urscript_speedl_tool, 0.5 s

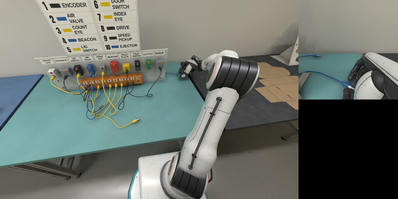R 248 547 756, -55 83 9, 14 -1 99, 12, tips 24 43 154, 25 90 156, 9 63 100, -14 57 92, -30 56 83. Base. Head -8 49. Camera 1410, 0 75 66, 100 0 0

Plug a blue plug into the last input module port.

speedl(in_tool([0.005, 0.004, -0.002, -0.12, -0.26, 0.26]), a=5)
rq_move(231)
set_thumb([0.000, 0.000, 0.000])
set_index([0.000, 0.000, 0.000])
set_middle([0.001, -0.001, 0.011])
set_ring([0.000, -0.001, 0.003])
set_little([0.001, -0.001, 0.002])
set_base([0.000, 0.000, 0.000])
set_head([0.00, 0.00])
